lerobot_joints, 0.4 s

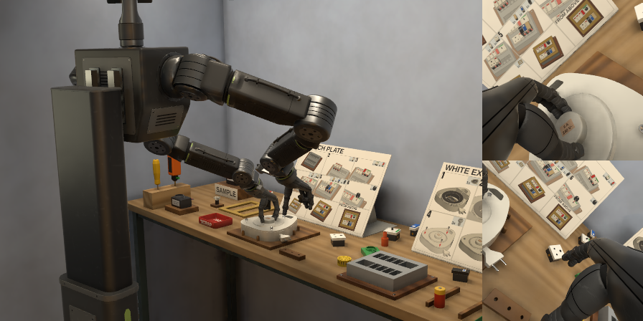R joints 60 54 -102 110 16 -62 97, 473 -230 153, 0 0 -100, 98 -21 0, 81, tips 13 -11 103, 20 89 104, 5 89 105, -8 34 55, -17 33 50. L joints 45 -2 -75 42 15 -40 55, 584 -38 64, 0 0 -100, -98 20 0, 38, tips 13 -11 104, 21 -60 106, 6 -63 105, -8 -34 55, -18 -33 50. Torso joints 940. Base. Camera -1019 -1255 669, 75 63 -20, 64 -77 -3
{"right_j1.pos": 59.9, "right_j2.pos": 53.9, "right_j3.pos": -101.9, "right_j4.pos": 109.7, "right_j5.pos": 16.0, "right_j6.pos": -61.9, "right_j7.pos": 97.1, "right_grip.pos": 100, "right_thumb_x.pos": 12.9, "right_thumb_y.pos": -10.7, "right_thumb_z.pos": 103.1, "right_index_x.pos": 19.6, "right_index_y.pos": 89.3, "right_index_z.pos": 104.2, "right_middle_x.pos": 5.3, "right_middle_y.pos": 89.5, "right_middle_z.pos": 105.4, "right_ring_x.pos": -8.0, "right_ring_y.pos": 34.0, "right_ring_z.pos": 55.2, "right_little_x.pos": -17.4, "right_little_y.pos": 32.9, "right_little_z.pos": 50.2, "left_j1.pos": 45.5, "left_j2.pos": -2.2, "left_j3.pos": -74.9, "left_j4.pos": 41.7, "left_j5.pos": 15.0, "left_j6.pos": -40.3, "left_j7.pos": 55.1, "left_grip.pos": 48, "left_thumb_x.pos": 12.6, "left_thumb_y.pos": -10.6, "left_thumb_z.pos": 104.5, "left_index_x.pos": 20.8, "left_index_y.pos": -59.6, "left_index_z.pos": 106.1, "left_middle_x.pos": 5.6, "left_middle_y.pos": -63.3, "left_middle_z.pos": 105.1, "left_ring_x.pos": -8.1, "left_ring_y.pos": -34.1, "left_ring_z.pos": 55.4, "left_little_x.pos": -18.3, "left_little_y.pos": -32.6, "left_little_z.pos": 49.5, "t1.pos": 940.3, "forward.pos": 0.0, "left.pos": 0.0, "turn_left.pos": 0.0}

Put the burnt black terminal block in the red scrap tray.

{"right_j1.pos": 59.8, "right_j2.pos": 53.9, "right_j3.pos": -102.0, "right_j4.pos": 109.7, "right_j5.pos": 16.0, "right_j6.pos": -61.9, "right_j7.pos": 97.2, "right_grip.pos": 100, "right_thumb_x.pos": 12.9, "right_thumb_y.pos": -10.2, "right_thumb_z.pos": 103.6, "right_index_x.pos": 20.2, "right_index_y.pos": 88.7, "right_index_z.pos": 104.6, "right_middle_x.pos": 5.3, "right_middle_y.pos": 89.6, "right_middle_z.pos": 105.4, "right_ring_x.pos": -8.0, "right_ring_y.pos": 33.6, "right_ring_z.pos": 55.5, "right_little_x.pos": -17.9, "right_little_y.pos": 32.6, "right_little_z.pos": 50.5, "left_j1.pos": 46.6, "left_j2.pos": -0.6, "left_j3.pos": -77.6, "left_j4.pos": 44.8, "left_j5.pos": 16.6, "left_j6.pos": -42.0, "left_j7.pos": 56.9, "left_grip.pos": 25, "left_thumb_x.pos": 13.6, "left_thumb_y.pos": -27.3, "left_thumb_z.pos": 102.0, "left_index_x.pos": 19.0, "left_index_y.pos": -51.3, "left_index_z.pos": 103.7, "left_middle_x.pos": 5.1, "left_middle_y.pos": -56.2, "left_middle_z.pos": 103.1, "left_ring_x.pos": -8.1, "left_ring_y.pos": -34.1, "left_ring_z.pos": 52.1, "left_little_x.pos": -17.0, "left_little_y.pos": -32.6, "left_little_z.pos": 47.1, "t1.pos": 940.6, "forward.pos": 0.1, "left.pos": 0.1, "turn_left.pos": 0.0}
